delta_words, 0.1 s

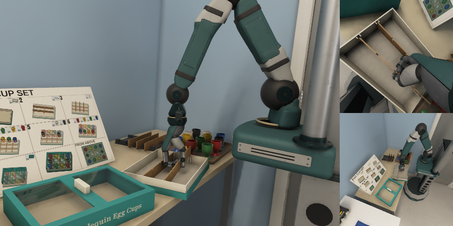R 70 312 856, 61 77 -20, -72 64 26, 0, tips 19 55 118, 23 61 96, 4 68 105. Base. Camera 354, 1 16 99, 100 -6 0

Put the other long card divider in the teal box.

R right 1 down 4 tipaway 0t500506497i500500502m500499499 B500500500
